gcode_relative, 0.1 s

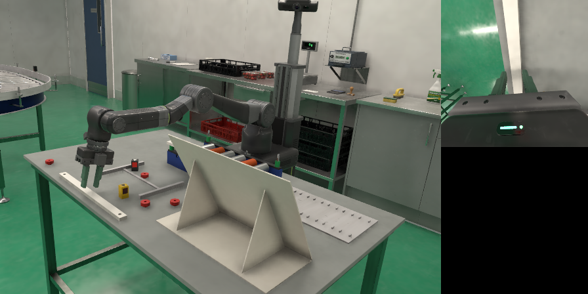R 897 -26 42, 24 0 -97, -97 1 -24, 33. Base. Camera 1420 1067 569, -69 -66 -31, -71 71 6

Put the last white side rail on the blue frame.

G91 G1 X-0.2 Y0.0 Z-6.3
